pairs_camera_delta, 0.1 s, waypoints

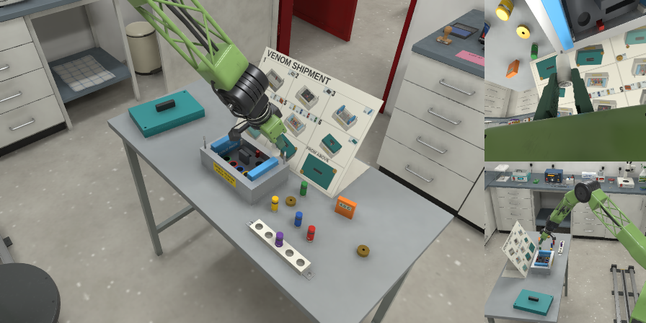R 97 -48 1021, 39 46 79, -57 -56 61, 22. Base. Camera 818, -1 -73 -68

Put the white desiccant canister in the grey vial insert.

position x=-30 y=-6 z=+36 rotation rx=+0.1 ry=-1.1 rz=-0.6 grip=-22 | base forward=+0 left=-1 turn_left=+0.0
